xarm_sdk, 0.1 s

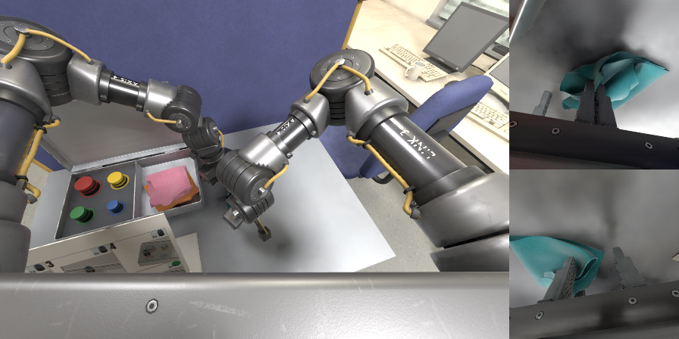R 345 53 36, 26 22 -94, -77 63 -7, 52. L 419 75 51, -25 -29 -92, 76 -65 0, 2. Base. Head 0 56. Camera 121 0 601, 56 0 -83, 0 -100 0
right.set_servo_cartesian([345.2, 52.7, 35.8, -176.0, 19.8, -128.1])
right.set_gripper_position(398)
left.set_servo_cartesian([419.3, 75.2, 51.0, 179.9, 22.7, 49.5])
left.set_gripper_position(19)
base.move(0.0, 0.0, 0.0)
head.move(-0.1, 56.2)

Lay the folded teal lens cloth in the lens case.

right.set_servo_cartesian([346.3, 54.9, 27.7, -175.3, 19.7, -127.8])
right.set_gripper_position(390)
left.set_servo_cartesian([418.5, 75.3, 48.8, 180.0, 22.7, 49.5])
left.set_gripper_position(0)
base.move(-0.1, 0.0, 0.0)
